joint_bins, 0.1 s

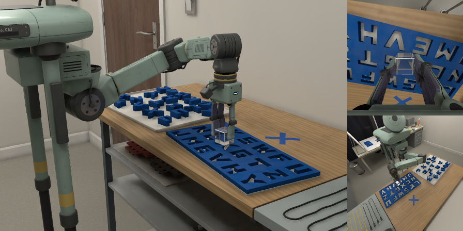R joints -7 107 74 105 69 100 71, 524 -345 81, 0 0 -100, -12 99 0, 39. Torso joints 541. Base. Camera -225 -1324 517, 49 82 -30, 86 -52 -2

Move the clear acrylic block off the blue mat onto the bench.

128 128 129 123 129 129 133 71 128 128 128 128
